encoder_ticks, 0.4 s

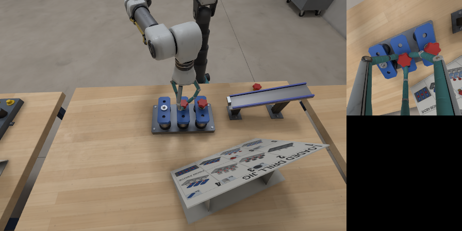R joints 83 43 -80 52 -98 91 165, 674 -360 137, -1 0 -100, 92 40 -1, 38, tips 0 -25 198, 25 8 198, -18 17 198. Torso joints 427. Base. Camera 1067 -494 679, -53 12 -84, 26 96 -3
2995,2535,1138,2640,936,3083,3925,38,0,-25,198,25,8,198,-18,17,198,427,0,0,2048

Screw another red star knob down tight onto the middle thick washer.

2994,2538,1141,2645,938,3081,3950,25,0,-23,197,20,8,197,-17,13,197,427,0,0,2048
